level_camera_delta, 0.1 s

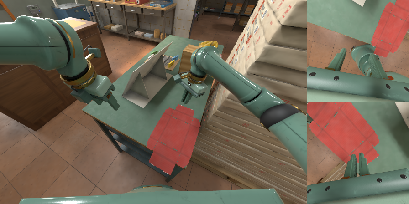R 152 412 354, -13 99 -8, -52 0 86, 8. L -154 293 238, 12 98 15, 93 -5 -37, 58. Base. Head -2 50. Camera 590, 0 77 64, 100 0 0

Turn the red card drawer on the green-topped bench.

R514552514500500502492 L555537499507517494487 B500500500
